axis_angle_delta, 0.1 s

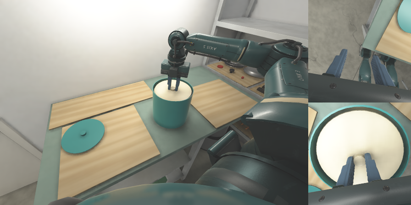R 437 -392 189, 0 -1 -100, -80 -60 0, 23. L 420 274 281, 0 0 -100, 0 -100 0, 50. Base. Head -35 42. Camera 97 -48 523, 61 -43 -67, -57 -82 0

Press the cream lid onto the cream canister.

right position: 0.0 0.1 -0.4; rotation: 0.99 0.12 0.06 0.6; gripper: 0.0
left position: 0.1 0.0 0.1
base: 0.0 0.0 0.0
